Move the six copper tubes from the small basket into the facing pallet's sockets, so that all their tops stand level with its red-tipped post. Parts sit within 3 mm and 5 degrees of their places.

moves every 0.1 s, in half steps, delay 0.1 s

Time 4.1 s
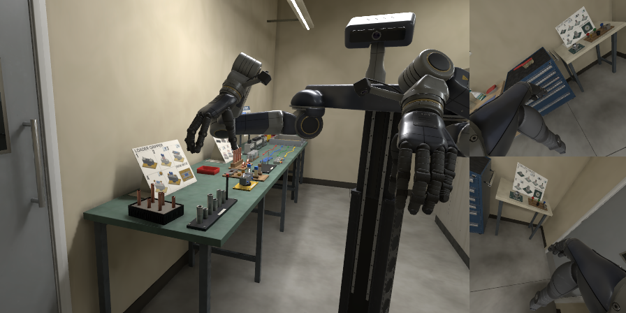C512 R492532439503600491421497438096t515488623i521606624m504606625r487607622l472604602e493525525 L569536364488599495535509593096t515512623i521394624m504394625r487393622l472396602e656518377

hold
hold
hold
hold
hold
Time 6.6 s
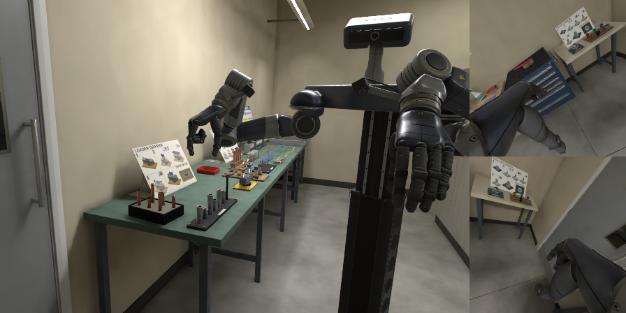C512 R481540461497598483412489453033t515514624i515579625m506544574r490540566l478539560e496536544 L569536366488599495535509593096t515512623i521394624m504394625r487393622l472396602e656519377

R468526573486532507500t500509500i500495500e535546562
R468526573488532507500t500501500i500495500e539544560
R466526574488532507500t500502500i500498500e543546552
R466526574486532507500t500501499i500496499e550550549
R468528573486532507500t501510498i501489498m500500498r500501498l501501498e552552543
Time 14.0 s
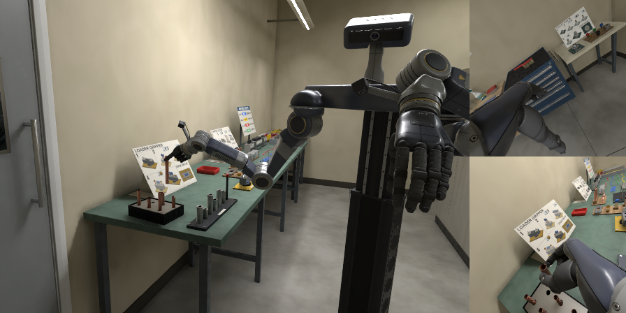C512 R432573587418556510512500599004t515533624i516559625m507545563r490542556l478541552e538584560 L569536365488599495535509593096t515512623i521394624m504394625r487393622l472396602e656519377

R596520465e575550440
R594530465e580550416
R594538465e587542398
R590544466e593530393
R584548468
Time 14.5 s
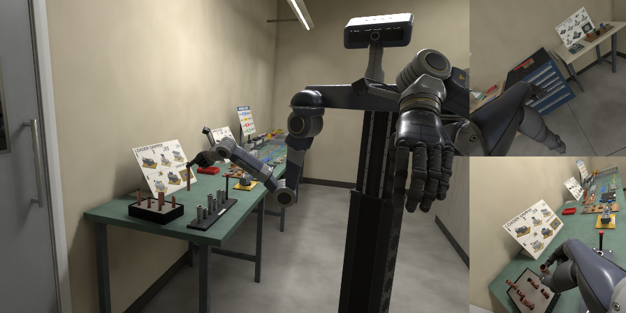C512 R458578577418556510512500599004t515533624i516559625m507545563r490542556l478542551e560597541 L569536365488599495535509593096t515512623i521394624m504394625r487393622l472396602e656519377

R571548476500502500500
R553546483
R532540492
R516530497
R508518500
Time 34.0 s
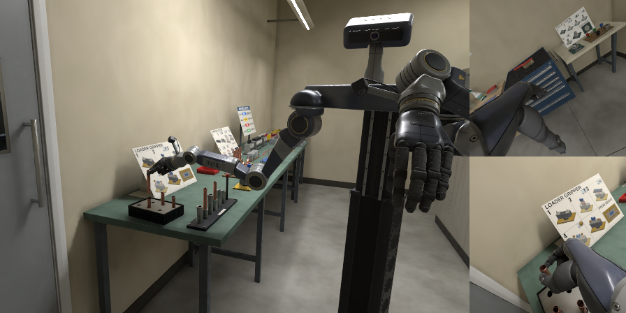C512 R410589590418554480477500597004t515533624i516559626m507545563r490542557l478541551e530582555 L569536365488599495535509593096t515512623i521394624m504394625r487393622l472396602e656519377

R596470533500528500500
R598478533500528500500
R598484533500526500500
R598486533500526500500
R600490533500528500500e543520478
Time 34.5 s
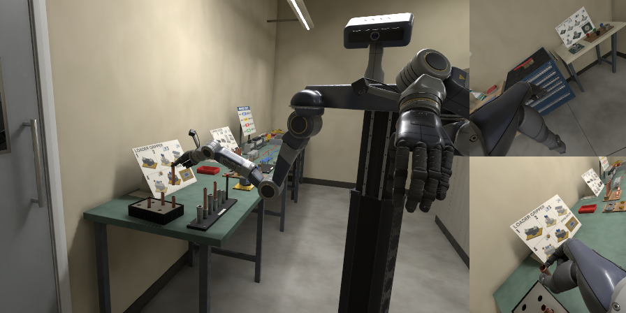C512 R437582600416553502503500600004t515533624i516559626m507545563r490542556l478542550e543591548 L569536365488599495535509593096t515512623i521394624m504394625r487393622l472396602e656519377

R600494535500528500500e543518478
R598498535500528500500e539516474
R598500533500528500500e537514472
R598504533500528500500e537512472
R598510535500528500500
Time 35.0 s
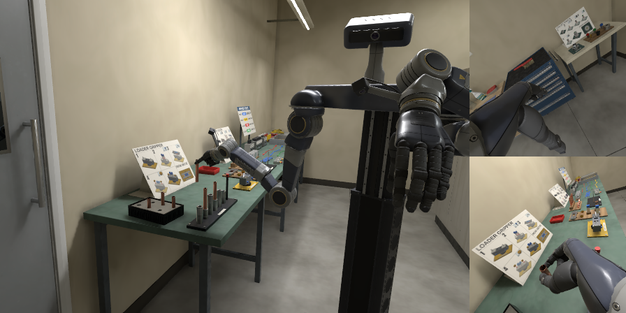C512 R464580610419553525530500595004t515533624i516559626m507545563r490542556l478542550e555596541 L569536365488599495535509593096t515512623i521394624m504394625r487393622l472396602e656519377

R596516535500526498500
R594522533500526500500
R583530530500522500500
R567538525500516500500
R545538516500510500500
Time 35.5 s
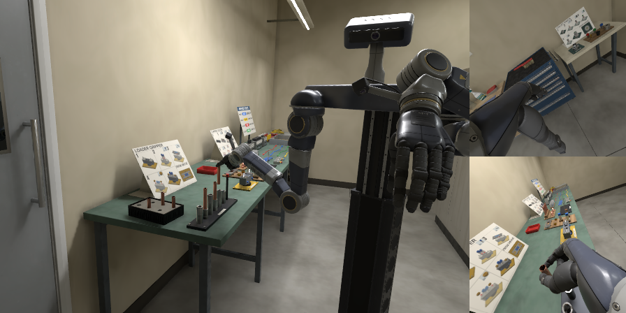C512 R489586619427553543551500586004t515533624i516559626m507545563r490542556l478542550e565598532 L569536365488599495535509593096t515512623i521394624m504394625r487393622l472396602e656519377

R524534509
R510522504
R504510502
hold
hold
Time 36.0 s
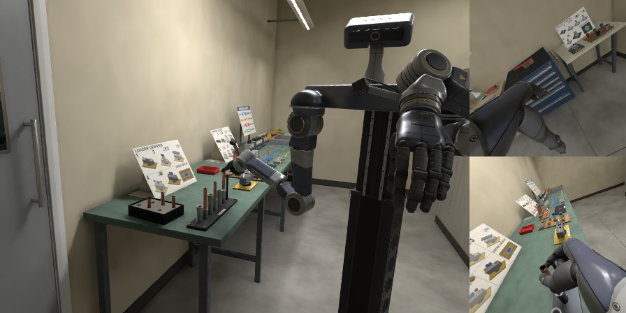C512 R493593621428553545553500585004t515533624i516559626m507545563r490542556l478542550e569599527 L569536365488599495535509593096t515512623i521394624m504394625r487393622l472396602e656519377

hold
hold
hold
R500500502
hold
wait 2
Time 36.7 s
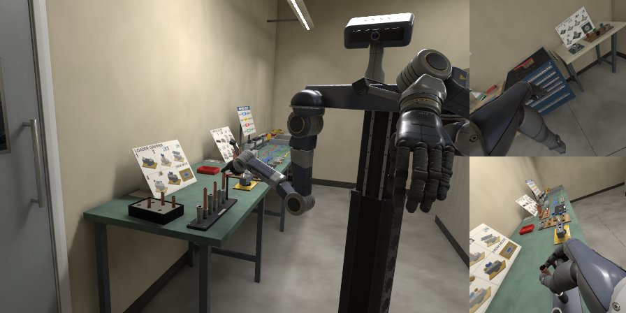C512 R493593621428553545553500585004t515533624i516559626m507545563r490542556l478542550e569599527 L569536365488599495535509593096t515512623i521394624m504394625r487393622l472396602e656519377

R502502502
hold
R502504502
R502506502
R502508502
R502508502
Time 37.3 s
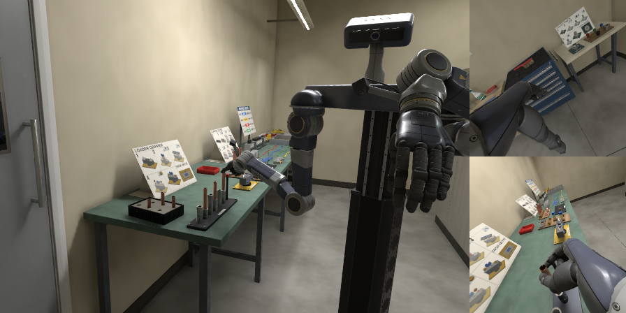C512 R493594621428553545553500585004t515533624i516559626m507545563r490542556l478542550e569599527 L569536365488599495535509593096t515512623i521394624m504394625r487393622l472396602e656519377

R502508502
R502508500
hold
hold
hold
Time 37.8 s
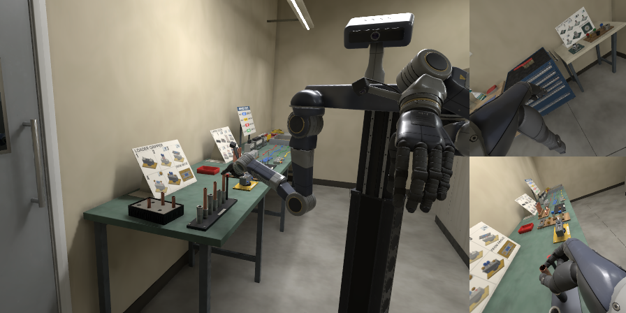C512 R493596621428553545553500585004t515533624i516559626m507545563r490542556l478542550e570599526 L569536365488599495535509593096t515512623i521394624m504394625r487393622l472396602e656519377

R500506500
R500512500
R500520500
R500526500
R500528500
R502524500t501506499i501493498
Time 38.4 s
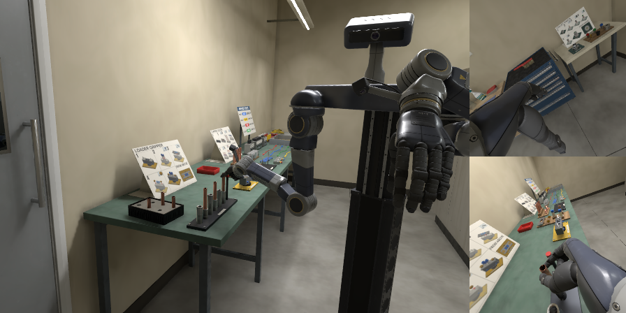C512 R493600621428553545553500585004t515533624i516559626m507545563r490542556l478542550e571598525 L569536365488599495535509593096t515512623i521394624m504394625r487393622l472396602e656519377

R502516500t500502499i500498499
R502506502t500499500i500501500
R502502502t500498500i500502500
Rt500497500i499503500
Rt500496500i499504500
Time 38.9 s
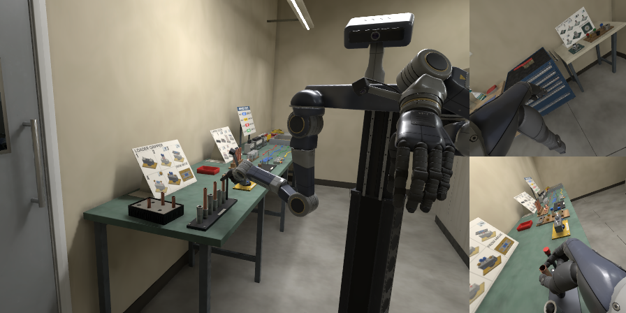C512 R493604621428553545553500585007t515531624i516560626m507545563r490542556l478542550e571598524 L569536365488599495535509593096t515512623i521394624m504394625r487393622l472396602e656519377

Rt500496500i499506500m500499505r500500503l500498504
Rt501499500m500499504r500499504l500499503
R502496502t501498500i500505500m499499508r500498507l501498506
R502482502t500497500i500504500r500500504l501499502
R498466500r500500504l501498503
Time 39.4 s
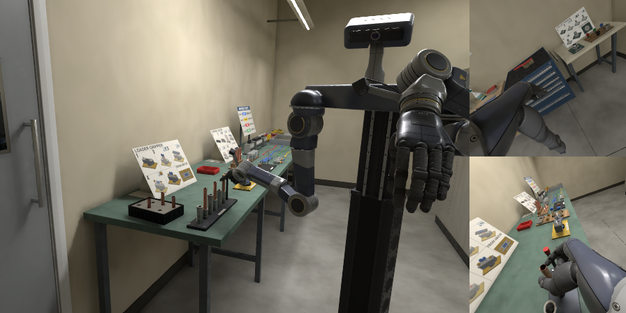C512 R493604621428553545553500585013t515527624i515567626m507544567r490541560l478540554e571598524 L569536365488599495535509593096t515512623i521394624m504394625r487393622l472396602e656519377

R484456493500498500500i500501500m500500502r500500502l501499503
R467456484500494500500m500500502r500500502
R441468473500488498500m500500502r500500502
R422482466498484498500m500500502l500500501
R412492462498480498500r500499501
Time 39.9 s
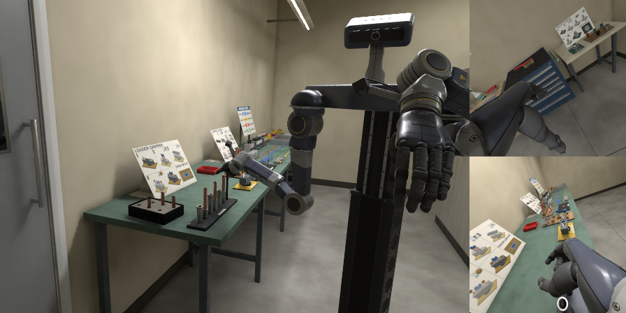C512 R485594617427554542549500587017t515524624i515570626m506543572r490541565l479539559e567599529 L569536365488599495535509593096t515512623i521394624m504394625r487393622l472396602e656519377

R412500460500478498500r500499501
R414504462500480498500
R414506462498480498500
R414510462498478498500
R414514460500478498500
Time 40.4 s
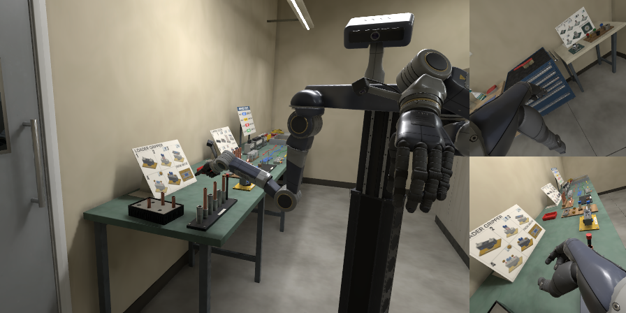C512 R458594604421556525530500595017t515524624i515570626m506543573r490540566l479538559e556597537 L569536365488599495535509593096t515512623i521394624m504394625r487393622l472396602e656519377

R414516460498478498500
R416518462498480498500
R418524464500480498500e459484522
R422528464500480498500e463484522
R437530473498486498500
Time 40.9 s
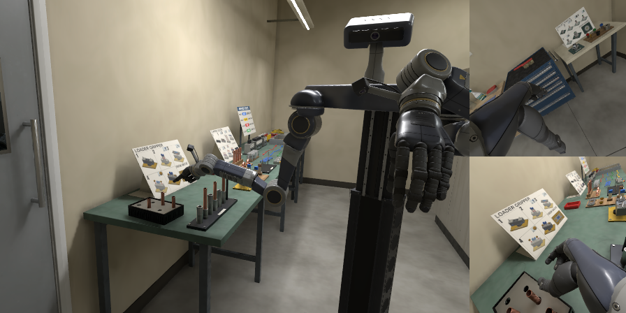C512 R436599593419558510512500599017t515524624i515570626m506543573r490540566l479538559e547594541 L569536365488599495535509593096t515512623i521394624m504394625r487393622l472396602e656519377

R453528478498490500500
R473526485500494500500
R488520493
R498510498
hold
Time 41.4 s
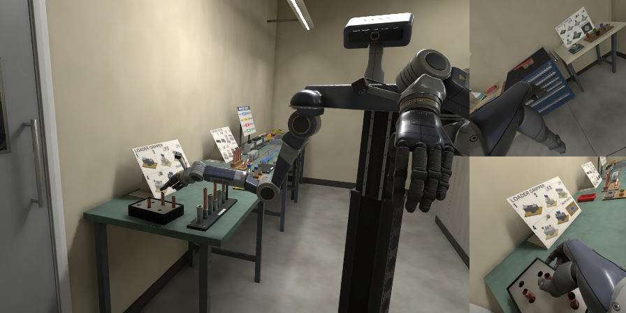C512 R424607587419559503504500600017t515524624i515570626m506543573r490540566l479538559e540591543 L569536365488599495535509593096t515512623i521394624m504394625r487393622l472396602e656519377

R502500502
hold
hold
R502506502i500499500
R502516502t500504500i500494499r500500499l500501500
R504524502t500503500i500497500r499500500
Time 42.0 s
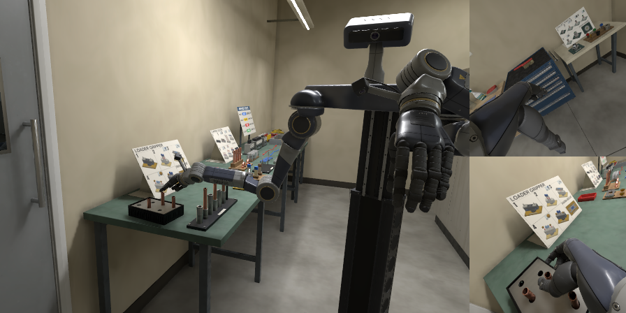C512 R424608587419559503504500600017t515524624i515570626m506543573r490540566l479538559e540591543 L569536365488599495535509593096t515512623i521394624m504394625r487393622l472396602e656519377

R502528500t500503499i500496499r500500499
R502524500t500499500i500501500r500500501
R502518500t500503500i500496500
R502510500
R502504502
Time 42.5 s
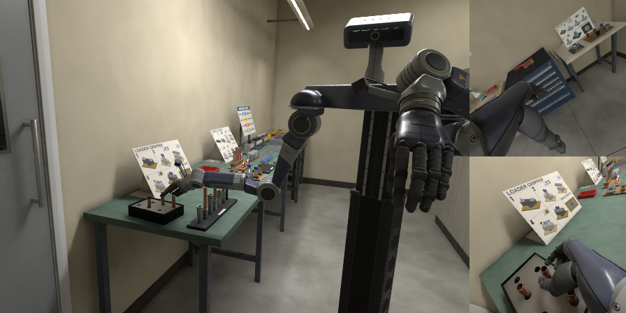C512 R424615587419559503504500600013t515527624i515566625m506543574r490540566l479539559e541592542 L569536365488599495535509593096t515512623i521394624m504394625r487393622l472396602e656519377

Rt500504500i500495500
Ri500495500
Rt500503500i501495500
Rt500499500i500498500
R502498500t501504499i501495498r500500499
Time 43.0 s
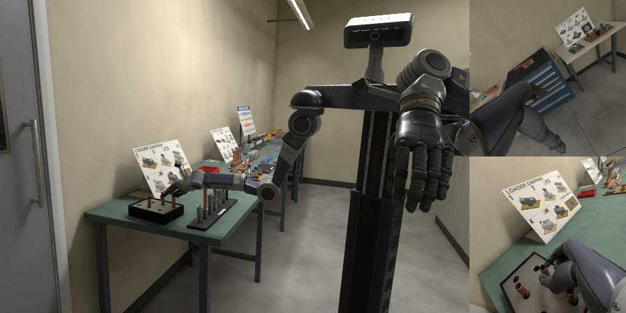C512 R424616588419559503504500600005t515531624i516560626m506543574r490540566l479539559e541592542 L569536365488599495535509593096t515512623i521394624m504394625r487393622l472396602e656519377

Rt501509498i501492497m500500497r500500497l500500498
Rt501510497i501492497l501500497
R504496498m500500497r500500497
Ri501492498m500500497r500500497l501501498
R502498500m500500497r500500497l501500498
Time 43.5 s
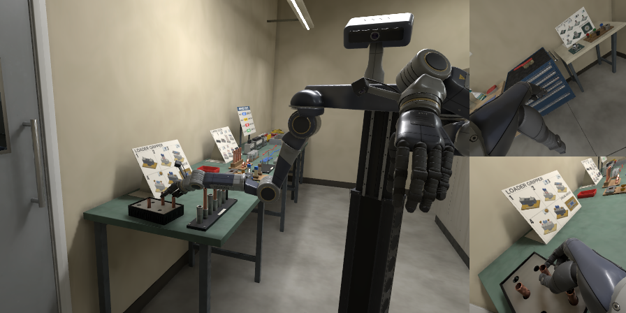C512 R424615587419559503504500600004t515532624i516558625m506543571r490540564l479539557e541592542 L569536365488599495535509593096t515512623i521394624m504394625r487393622l472396602e656519377

Rm500500497r500500497l500500498
hold
R502488500m500500497r500501497l500500498
R502470500
R502454502
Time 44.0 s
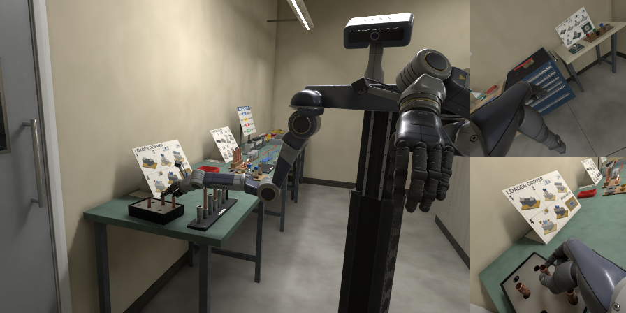C512 R424615587419559503504500600004t515532624i516558626m506544567r490540560l479540554e541592542 L569536365488599495535509593096t515512623i521394624m504394625r487393622l472396602e656519377

R502440502m500500497r500501498l500501498
R508426496500506500500
R517410489500512500500e486494505
R531408480500514500500m500501499r499501499l500501499
R554418469500516500500
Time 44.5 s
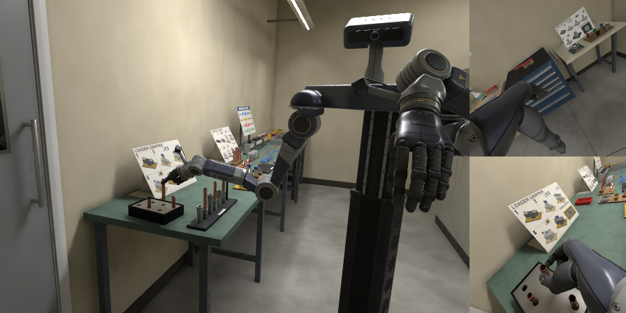C512 R426597586419559507508500600004t515532624i516558626m507544563r490541557l478541551e539591543 L569536365488599495535509593096t515512623i521394624m504394625r487393622l472396602e656519377

R570438453500516500500
R583458446500516500500
R589478442500516500500
R591494442500516500500
R591508442500518500500
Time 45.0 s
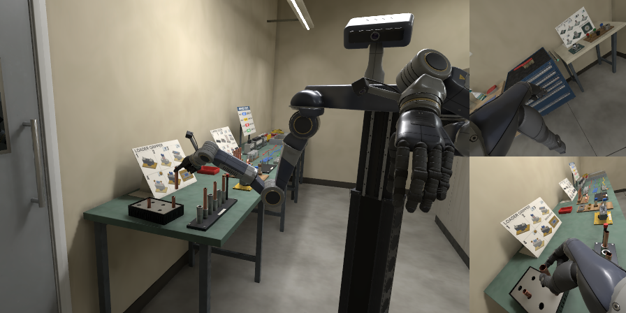C512 R445582574421559518523500597004t515532624i516558626m507545563r490542556l478542551e545594537 L569536365488599495535509593096t515512623i521394624m504394625r487393622l472396602e656519377

R589520442500518500500
R579530448500514500500
R564536459500512500500
R545538472500508500500
R527534483
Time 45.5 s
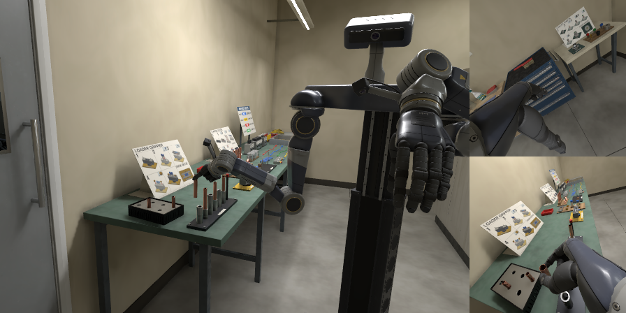C512 R468588559425559530537500593004t515532624i516558626m507545563r490542556l478542551e564599530 L569536365488599495535509593096t515512623i521394624m504394625r487393622l472396602e656519377

R512522495
R504510500
hold
hold
hold
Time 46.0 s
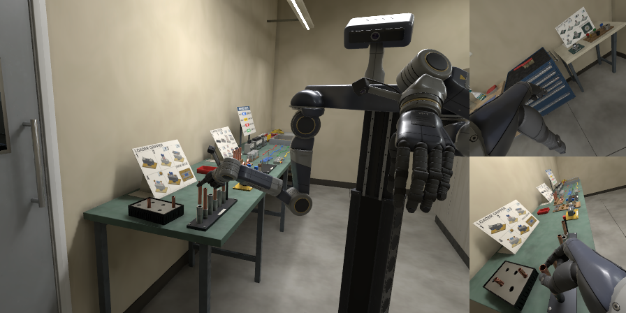C512 R470593558425559530537500593004t515532624i516558626m507545563r490542556l478542551e567599529 L569536365488599495535509593096t515512623i521394624m504394625r487393622l472396602e656519377

hold
hold
R500500504
hold
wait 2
R502502502
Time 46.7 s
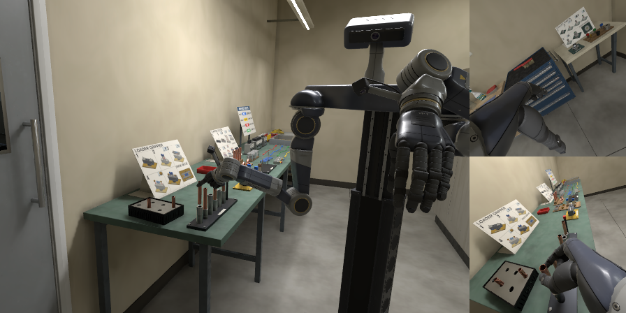C512 R470593558425559530537500593004t515532624i516558626m507545563r490542556l478542551e567599529 L569536365488599495535509593096t515512623i521394624m504394625r487393622l472396602e656519377

R502504502
R502506502
R502506502
R502508502
R502508502
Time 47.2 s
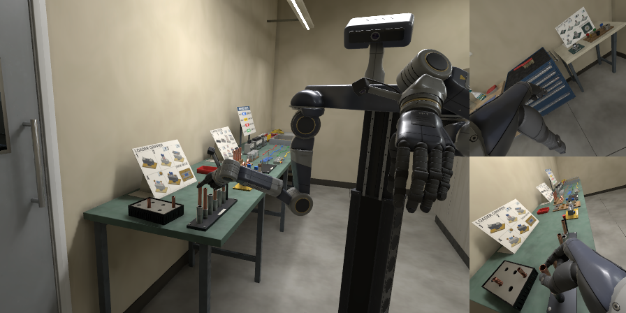C512 R470594558425559530537500593004t515532624i516558626m507545563r490542556l478542551e568599529 L569536365488599495535509593096t515512623i521394624m504394625r487393622l472396602e656519377

R502508502
R502508502
R502506502
hold
hold
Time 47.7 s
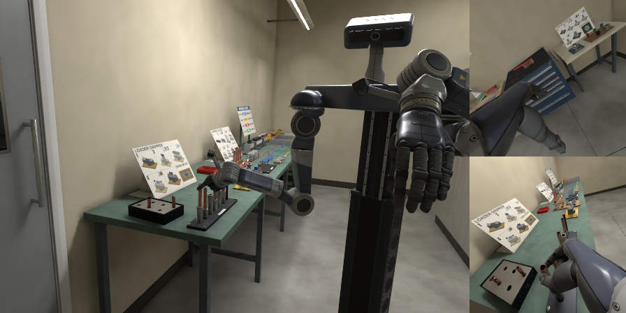C512 R470596558425559530537500593004t515532624i516558626m507545563r490542556l478542551e569599529 L569536365488599495535509593096t515512623i521394624m504394625r487393622l472396602e656519377

hold
R500506498
R500512496
R500520498
R500524500
R500524500
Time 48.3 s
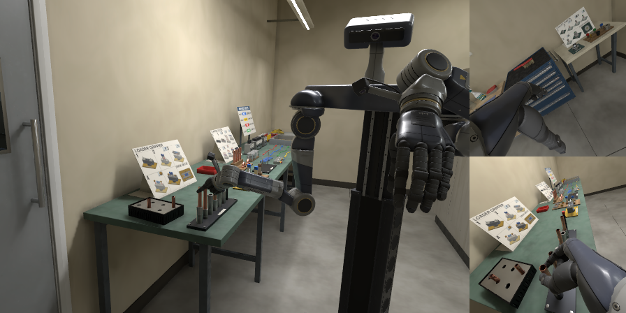C512 R470600557425559530537500593004t515532624i516558626m507545563r490542556l478542551e570599529 L569536365488599495535509593096t515512623i521394624m504394625r487393622l472396602e656519377

R502524500t501506499i501493498r500501500
R502516502t500502499i500498499
Rt500499500i500501500r500499500
Rt500498500i500502500r500499500
Rt500497500i499503500
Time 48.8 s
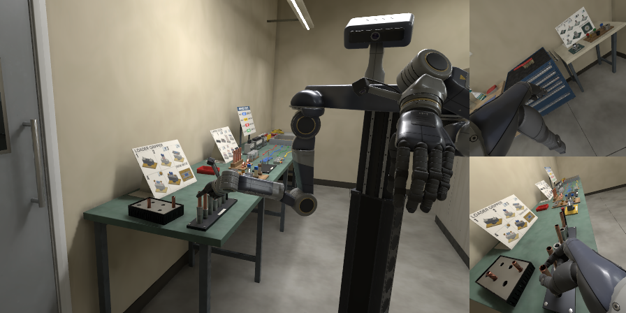C512 R470604557425559530537500593006t515531624i516559626m507545563r490542556l478542551e571599528 L569536365488599495535509593096t515512623i521394624m504394625r487393622l472396602e656519377

Rt500496500i499504500
Ri499505500m500500501r500500501l500500501
Rt501499500i500505500m500498504r500500503l500499503
R500496502t500497501i500506500m500499507r500499504l501497504
R500480502m500500505r500499507l501498505
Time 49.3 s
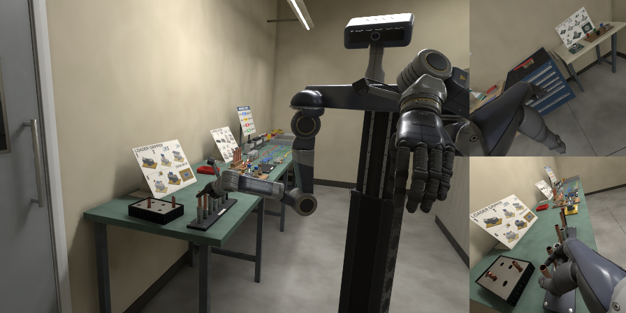C512 R470604557425559530537500593013t515527624i515566626m507544565r490542558l478541553e571599528 L569536365488599495535509593096t515512623i521394624m504394625r487393622l472396602e656519377

R498462504t500498500m500500503l501499503
R485450511500502500500m500500502r500500504
R469450524498506500500m500500502r500500502l500500502
R444464541498508498500m500500502r500500502e415490524
R423484554500510498500m500500502
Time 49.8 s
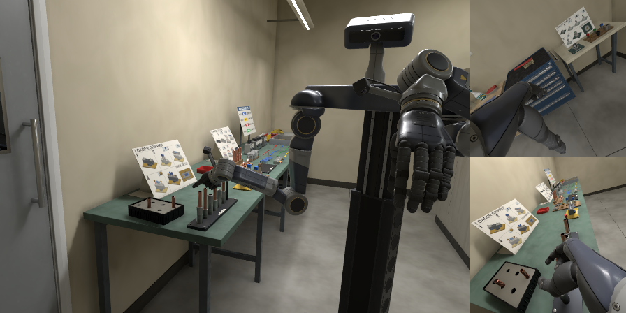C512 R465593561426559532540501592017t515525624i515569626m507543571r490540565l478539557e563598530 L569536365488599495535509593096t515512623i521394624m504394625r487393622l472396602e656519377

R417504560500512498500m500500502l501500502
R419522556498512498500m500500502
R427540550498510500500m499500502
R438550543498510500500
R456558532500508500500
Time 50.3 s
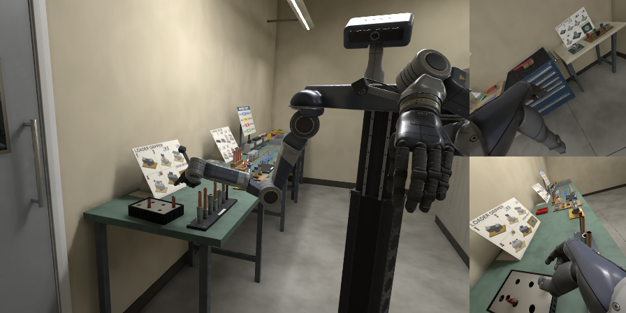C512 R443598576431561539550500587017t515525624i515570626m506543573r490541566l479539559e540593536 L569536365488599495535509593096t515512623i521394624m504394625r487393622l472396602e656519377

R473556519500506500500
R488546507
R498528502
R502514500
hold
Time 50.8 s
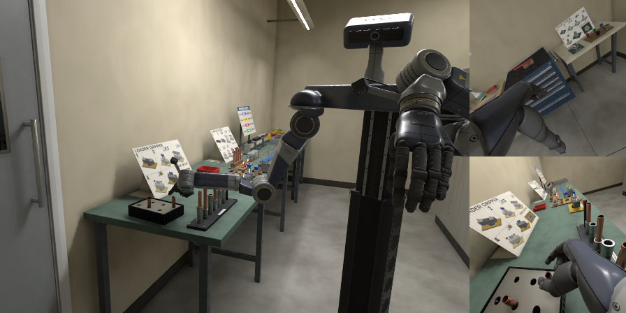C512 R437610580433561542553500585017t515525624i515570626m506543574r490541566l479539559e534590536 L569536365488599495535509593096t515512623i521394624m504394625r487393622l472396602e656519377

hold
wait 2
R504508502i500498499
R506516502t500504500i500494499m500500499r500500499l500500499
R506524502t500502500i500498500m500500501r500499500l500500501
R502526500t500503500i500497500m500501500l500501500
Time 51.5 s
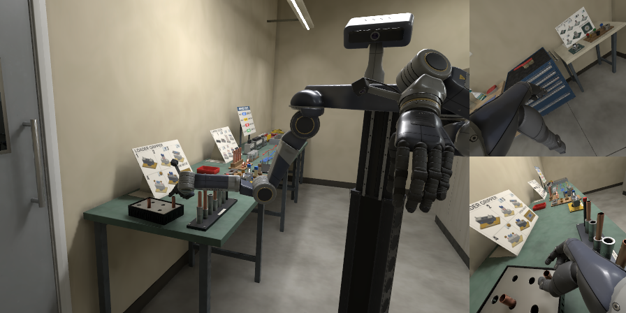C512 R438612580433561542553500585015t515525624i515568625m506543574r490541566l479539559e535590536 L569536365488599495535509593096t515512623i521394624m504394625r487393622l472396602e656519377

R502524500t500499500i500501500m500501501l500500501
R502516500t500503500i500496500e498498506
R502510500t500504500i500496500r500501500
R502504502
Rt500504500i500495500
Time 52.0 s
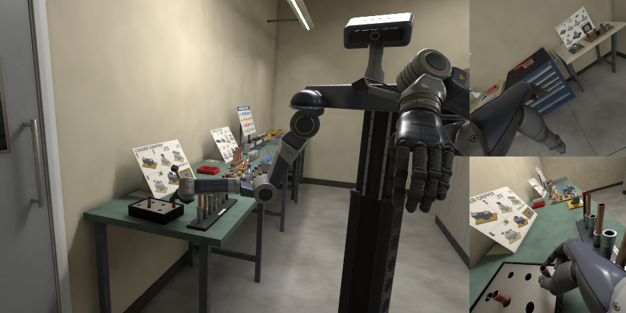C512 R438618580433561542553500585010t515529624i516564625m506544574r490540566l479539560e535590537 L569536365488599495535509593096t515512623i521394624m504394625r487393622l472396602e656519377

Rt500503500i500496500
Rt500503500i500495500
Rt500501499i500498499
Rt500505498i501494498m500500499r500500498l500500498
Rt501509497i502492497m500500497r500500497l501500497
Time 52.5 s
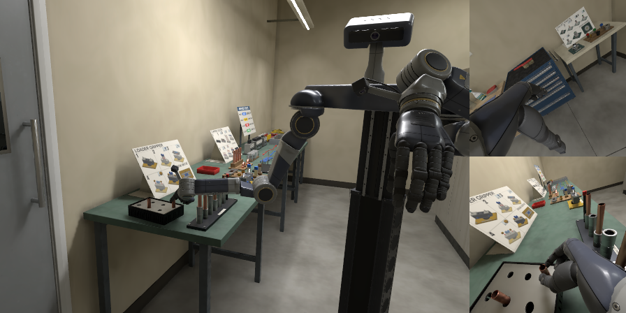C512 R438618580433561542553500585005t515532624i516560626m506544574r490540566l479539560e535590537 L569536365488599495535509593096t515512623i521394624m504394625r487393622l472396602e656519377

R502496500
R502482500m500500497r500500497l501501497
R502464500m500500497r500500497
R502448502m500500497l501500498
R504438504m500500497r500500497l500500498
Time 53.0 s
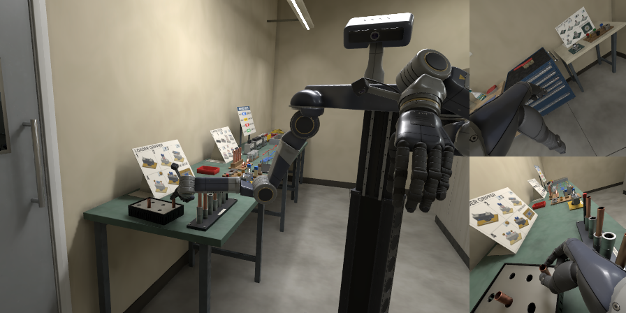C512 R438614580433561542553500585004t515533624i517559625m506544570r490540562l479540556e535590537 L569536365488599495535509593096t515512623i521394624m504394625r487393622l472396602e656519377

R517430511500498500500
R533428520500496500500m500500497r500501497l500500498
R553430531500494500500
R568434537500492500500m500500497r500501498l500501498
R576442542500494500500
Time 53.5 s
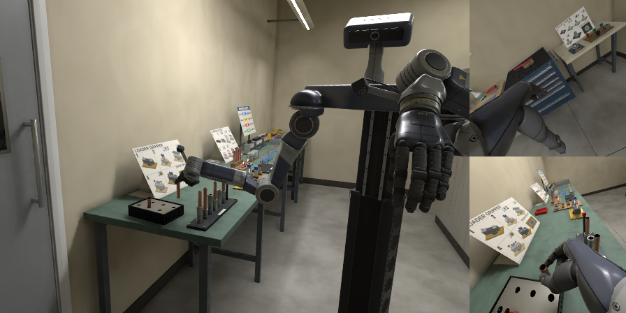C512 R446594585431561539550500587004t515533624i517559625m506544566r490541558l479540553e542593538 L569536365488599495535509593096t515512623i521394624m504394625r487393622l472396602e656519377

R578450546500494500500m500500497r499501498
R580456548502492500500
R584462548502494500500t502508498m500501498r500501499l500501499e550514497
R588472548500494500500e550512493
R588482548500494500500
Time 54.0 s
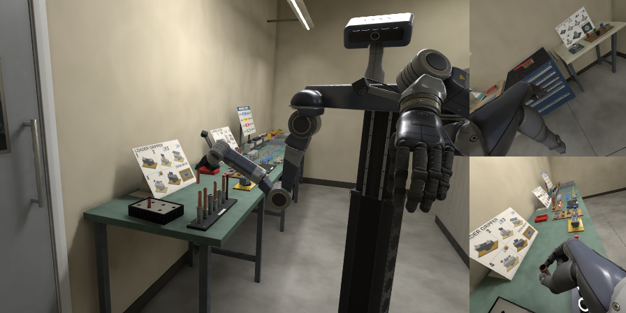C512 R466583596429561535544500590004t515533624i517559625m506545563r490542556l478541552e553596537 L569536365488599495535509593096t515512623i521394624m504394625r487393622l472396602e656519377

R584502548500494502500
R576522544500494500500
R556540533500494500500
R535550520
R518546509
